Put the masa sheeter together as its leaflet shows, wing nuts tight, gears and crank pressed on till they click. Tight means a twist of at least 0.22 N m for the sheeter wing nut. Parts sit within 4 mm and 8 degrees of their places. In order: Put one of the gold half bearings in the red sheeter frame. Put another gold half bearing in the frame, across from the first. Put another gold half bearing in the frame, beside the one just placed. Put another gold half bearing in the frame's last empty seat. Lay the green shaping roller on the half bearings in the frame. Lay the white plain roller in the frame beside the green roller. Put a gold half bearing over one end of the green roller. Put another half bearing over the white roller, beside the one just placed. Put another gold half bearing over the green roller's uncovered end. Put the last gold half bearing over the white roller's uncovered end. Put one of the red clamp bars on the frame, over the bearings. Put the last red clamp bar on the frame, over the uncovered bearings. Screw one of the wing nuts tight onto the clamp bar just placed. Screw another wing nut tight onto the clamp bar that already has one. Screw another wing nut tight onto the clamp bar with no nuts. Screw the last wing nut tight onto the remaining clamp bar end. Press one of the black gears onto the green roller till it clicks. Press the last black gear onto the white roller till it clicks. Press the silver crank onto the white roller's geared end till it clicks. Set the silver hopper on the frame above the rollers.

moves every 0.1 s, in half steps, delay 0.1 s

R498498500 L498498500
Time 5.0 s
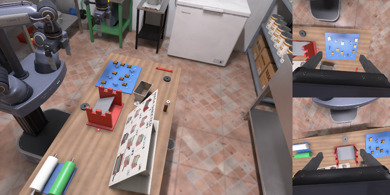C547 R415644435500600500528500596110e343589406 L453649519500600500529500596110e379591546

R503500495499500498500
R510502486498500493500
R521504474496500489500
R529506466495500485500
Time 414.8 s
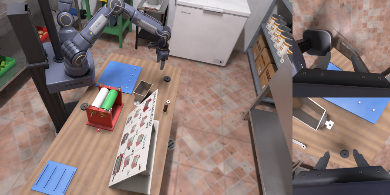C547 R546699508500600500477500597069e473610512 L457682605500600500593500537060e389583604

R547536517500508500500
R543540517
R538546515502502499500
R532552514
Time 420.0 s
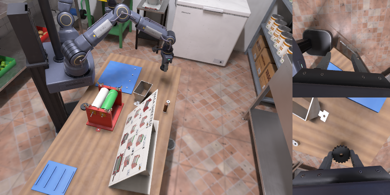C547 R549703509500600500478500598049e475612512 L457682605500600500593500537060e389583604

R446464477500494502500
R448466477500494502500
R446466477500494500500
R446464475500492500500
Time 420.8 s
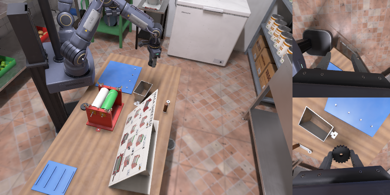C547 R526688499500600500469500595049e456591505 L457682605500600500593500537060e389583604

R452468478500494500500
R457472483500494502500
R466480488
R476486490500498500500
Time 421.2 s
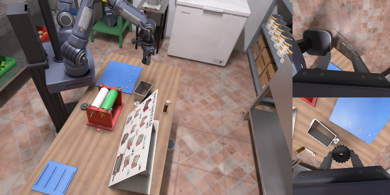C547 R517682495500600500464500593049e447585500 L457682605500600500593500537060e389583605

R485490492500498500500
R493494496
hold
hold
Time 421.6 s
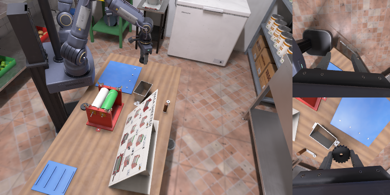C547 R514681494500600500463500593049e446584498 L457682605500600500593500537060e389583604

hold
B499499497
B495494489
B489488477
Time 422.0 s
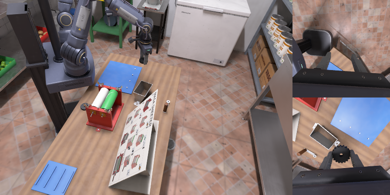C547 R514681492500600500465500594049e445584496 L458682603500600500594500535060e390583603

B483482464
B478476451
B473472442
B469469435
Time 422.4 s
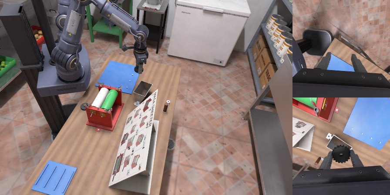C547 R503681461500600500478500598049e436584476 L463682579500600500597500522060e396583589

B467466429
B465464424
B464464424
B464464424
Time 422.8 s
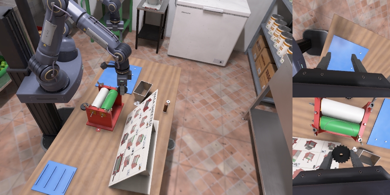C547 R479681417500600500500500600049e417584446 L466682541500600500600500500060e402583566

B465465427
B469468434
R501500504498500500500 B472471440
B478476451
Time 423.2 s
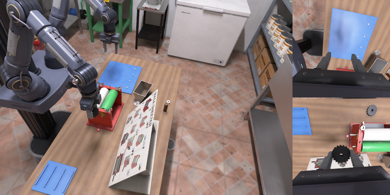C547 R448681382500600500520500598049e393584423 L460681506500600501598500480060e403583543

R499498504 B482481460
B488487474
B494493486
hold
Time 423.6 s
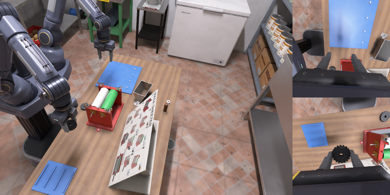C547 R433681369501600500528500596049e382584415 L456681492500600501596500472060e402583534

hold
hold
hold
hold
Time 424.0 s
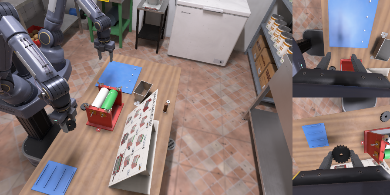C547 R433681369500600500529500596049e382584415 L456682492500600500596500472060e402583534

hold
hold
R501502502504500499500
R505506503511500496500
R511508507518500494500
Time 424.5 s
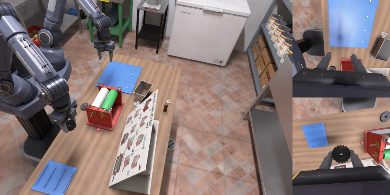C547 R434681370501600502528498596049e382584413 L456682492500600500596500472060e402583534

R516512510522500493500
R518514510525498492500
R520516513527498490500
R520514513529500490500
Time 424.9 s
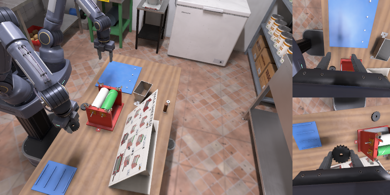C547 R437684372505598519527480594049e385587405 L456682492500600500596500472060e402583534

R520514513529500490500
R520514513529498490500
R520514513529498490500
R520516513531500491500
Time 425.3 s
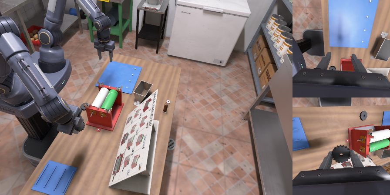C547 R442688374511591540524459588049e389591396 L456682492500600500596500472060e402583534

R520516513531500491500
R520514511529500490500
R520512511529500490500e529536466
R520512513529498490500
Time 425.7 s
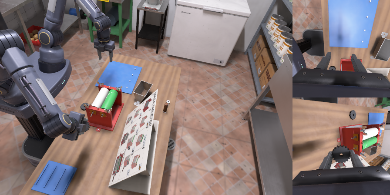C547 R447691377516579559521439577049e395598387 L456682492500600500596500472060e402583534

R520512513529498490500
R518514512529500490500
R515514514529500490500
R513514515529500490500
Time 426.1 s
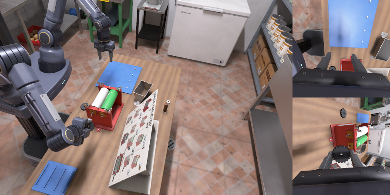C547 R451694380520563575516423561049e400607379 L456682492500600500596500472060e402583534

R511512515529500492500
R509512514530500493500
R508512516529500492500
R508514516529498490500
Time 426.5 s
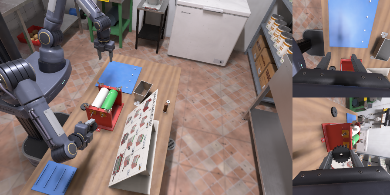C547 R454697383523544587511410543049e403617372 L456682492500600500596500472060e402583534

R509514514529498490500
R509514514530500493500
R509512514530500493500e517560481
R508512516529500492500e514560483
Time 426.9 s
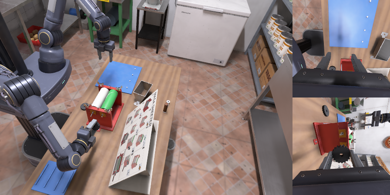C547 R456701386524522594506403522049e406630366 L456682492500600500596500472060e402583534

R509510521527500492500e504558476
R510508527522500493500e497544477
R511506533515500495500e502528490
R510502535507500498500
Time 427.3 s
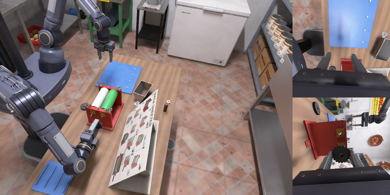C547 R459703391524503597500400503049e406639362 L456681492500600500596500472060e402583534

R508502537504500499500
R506500528
R502500519
R500500510
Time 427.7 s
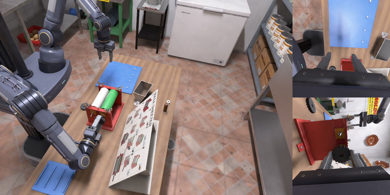C547 R460704397525500597500400500049e408639364 L456682492500600500596500472060e402583534

hold
hold
hold
R498498501502500500500
R499498504
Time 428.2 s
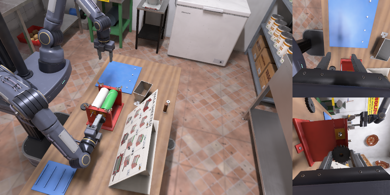C547 R460704398524500597500400500049e408639364 L456682492500600500596500472060e402583534

R501498506
R501500506
R499500506
R499498506
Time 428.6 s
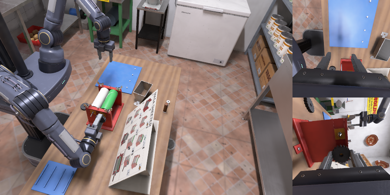C547 R461704399525500597500400500049e408639364 L456682492500600500596500472060e402583534

R499498506
R499498504500498498500
R499498504
R501498504
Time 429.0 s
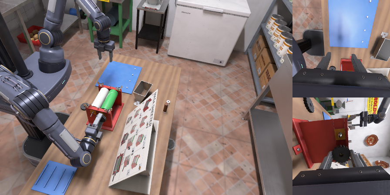C547 R461704400524499597499400499049e409639365 L456682492500600500596500472060e402583534

R501498506
R499498506
hold
R499498504
